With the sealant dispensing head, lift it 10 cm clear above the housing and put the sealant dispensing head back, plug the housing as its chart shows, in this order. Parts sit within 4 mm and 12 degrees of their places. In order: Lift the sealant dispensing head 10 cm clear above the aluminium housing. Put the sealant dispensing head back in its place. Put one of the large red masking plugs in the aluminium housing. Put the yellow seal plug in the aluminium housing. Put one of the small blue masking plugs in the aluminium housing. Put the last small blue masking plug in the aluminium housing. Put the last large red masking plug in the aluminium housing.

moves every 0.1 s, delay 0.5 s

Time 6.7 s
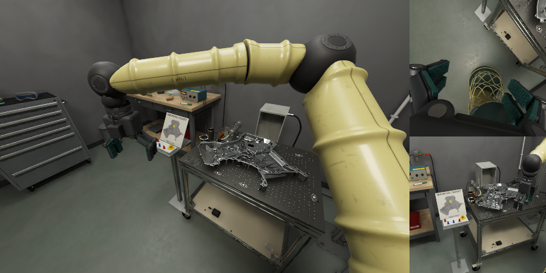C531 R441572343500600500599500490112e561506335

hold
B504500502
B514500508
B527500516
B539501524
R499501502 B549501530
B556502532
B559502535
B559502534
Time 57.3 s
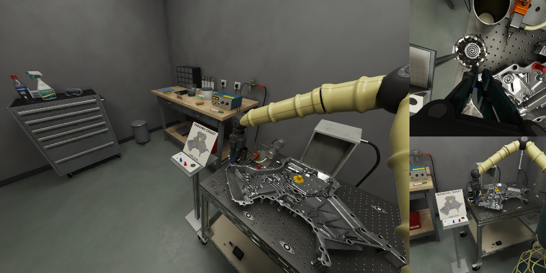C531 R544631408500600500568500427010e612515325

R500502500
hold
hold
R500502500500500500521
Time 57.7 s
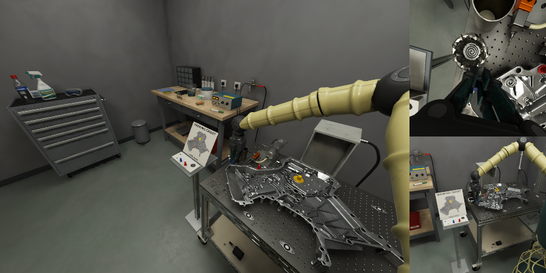C531 R545634407500600500568500427010e612518327

hold
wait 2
R499493499e497493497
R499482500
R491473498
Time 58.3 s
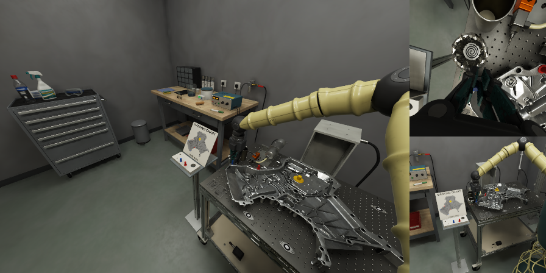C531 R545634408499600500568500427013e612518327

R477470496
R463477494
R452489493e470488508
R447498493
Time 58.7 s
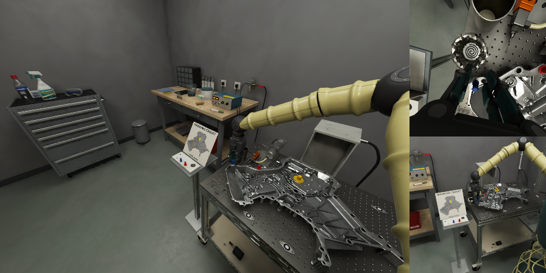C531 R545634407499600500568500427032e611517327

R446499496
R447500501
R446499507e458503516
R447500512e455505516
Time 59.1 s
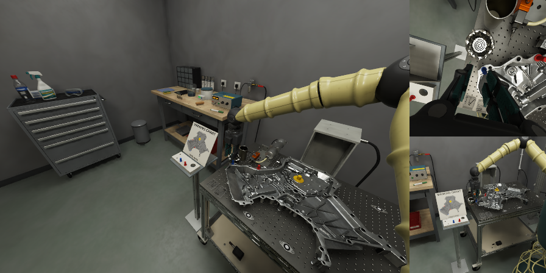C531 R535622406499600500568500427032e606511325

R448500516
R450500519
R451500522
R451500523e455517514
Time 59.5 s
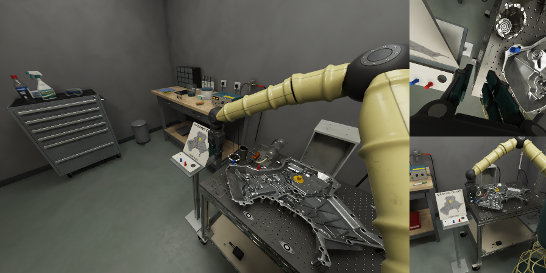C531 R512622405500600500568500427032e590510332

R451500523e454518512
R458505520e460519510
R471518514
R484523509
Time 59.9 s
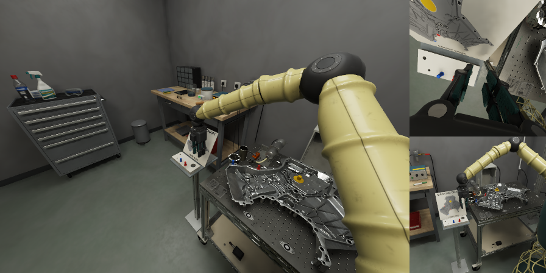C531 R489622412500600499568499427032e571514340

R494520504
R500513501
hold
hold
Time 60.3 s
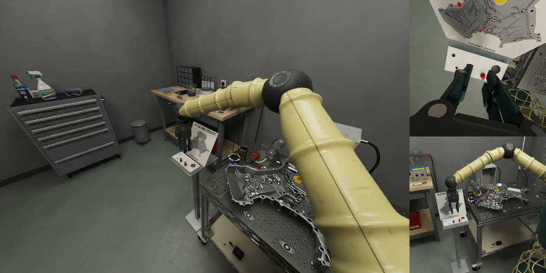C531 R468623422500600499568499427032e551523346

hold
R501508498
R502516497
R501520497
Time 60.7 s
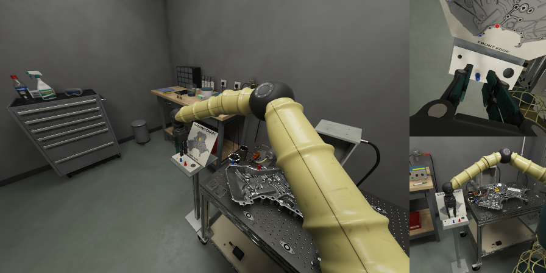C531 R464631424500600499568500427032e547530349

R500519498
R500516499
R500512500
R500506500
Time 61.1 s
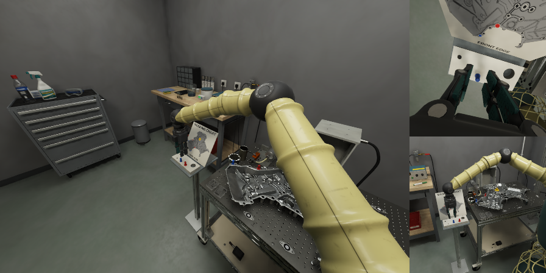C531 R464633424500600500568500427032e547530349

hold
hold
R500500500
R500500500500500500468
